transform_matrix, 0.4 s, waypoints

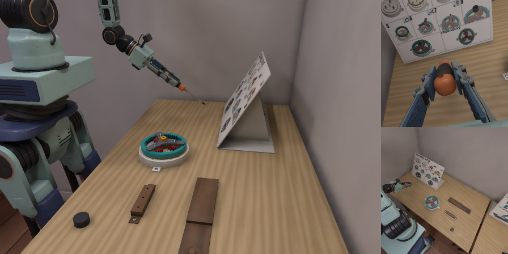R 332 335 181, 80 3 -61, 2 -100 -2, 31. Base. Camera 600 -701 466, -17 89 -42, 98 19 -1
matrix: 0.606 0.025 0.795 0.332 -0.005 -0.999 0.035 0.335 0.796 -0.025 -0.605 0.181; gripper: 0.031
base: 0.000 0.000 0.000

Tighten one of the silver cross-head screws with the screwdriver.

matrix: 0.896 -0.016 0.445 0.347 -0.022 -1.000 0.008 0.221 0.444 -0.017 -0.896 0.220; gripper: 0.020
